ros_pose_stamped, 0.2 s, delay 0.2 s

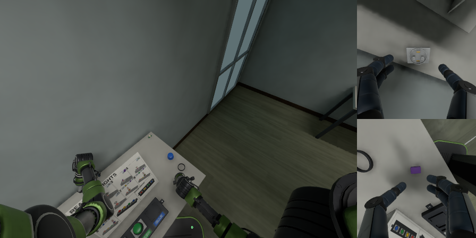R 349 -31 70, -1 0 -100, -98 -22 1, 42, tips 0 -30 146, 12 29 147, -12 29 147. L 400 554 93, 4 8 -100, -91 42 0, 93, tips 0 55 145, 12 -55 147, -12 -54 146. Base. Camera 110 -3 1025, 66 -4 -75, -6 -100 0
right_pose: {position: {x: 0.3495, y: -0.0314, z: 0.0695}, orientation: {x: 0.780, y: -0.625, z: -0.003, w: 0.002}}
right_gripper: {position: 0.0419}
right_thumb: {thumb_x: 0.0000, thumb_y: -0.0300, thumb_z: 0.1456}
right_index: {index_x: 0.0115, index_y: 0.0291, index_z: 0.1469}
right_middle: {middle_x: -0.0115, middle_y: 0.0290, middle_z: 0.1470}
left_pose: {position: {x: 0.4002, y: 0.5544, z: 0.0928}, orientation: {x: -0.538, y: 0.842, z: 0.023, w: 0.038}}
left_gripper: {position: 0.0928}
left_thumb: {thumb_x: 0.0000, thumb_y: 0.0554, thumb_z: 0.1451}
left_index: {index_x: 0.0115, index_y: -0.0546, index_z: 0.1468}
left_middle: {middle_x: -0.0115, middle_y: -0.0544, middle_z: 0.1464}
base: {forward: 0.0000, left: 0.0000, turn_left: 0.000}

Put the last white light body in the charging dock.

right_pose: {position: {x: 0.3564, y: -0.0413, z: 0.0405}, orientation: {x: 0.780, y: -0.625, z: 0.001, w: 0.000}}
right_gripper: {position: 0.0418}
right_index: {index_x: 0.0115, index_y: 0.0288, index_z: 0.1472}
right_middle: {middle_x: -0.0115, middle_y: 0.0289, middle_z: 0.1471}
left_pose: {position: {x: 0.4015, y: 0.5734, z: 0.0554}, orientation: {x: -0.577, y: 0.814, z: 0.038, w: 0.052}}
left_gripper: {position: 0.0935}
left_thumb: {thumb_x: 0.0000, thumb_y: 0.0556, thumb_z: 0.1451}
left_index: {index_x: 0.0115, index_y: -0.0554, index_z: 0.1468}
left_middle: {middle_x: -0.0115, middle_y: -0.0548, middle_z: 0.1464}
base: {forward: 0.0000, left: 0.0000, turn_left: -0.001}
